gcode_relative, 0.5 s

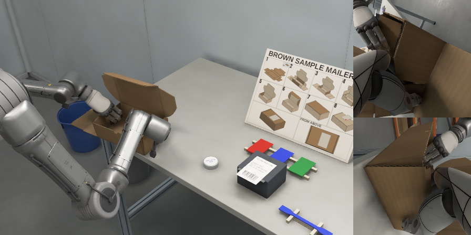R 642 -124 845, 73 16 -67, -15 99 7, 24, tips 16 33 134, 25 76 136, 6 71 135, -11 67 131. L 609 104 821, 54 1 -84, 1 100 1, 0, tips 18 -44 134, 21 -58 135, 6 -56 134, -12 -54 131. Base. Camera -248 -1177 1846, 56 60 -57, 69 -72 -8

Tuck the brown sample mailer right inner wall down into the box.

T1 G91 G1 X-0.6 Y-2.5 Z-1.4 A0.0 B0.0 C0.0 S2.6
T1 M100 (thumb) 2.7 28.2 -11.6
T1 M100 (index) -2.4 -18.1 -5.1
T1 M100 (middle) 0.1 -10.0 -2.9
T1 M100 (ring) 0.7 -0.4 0.2
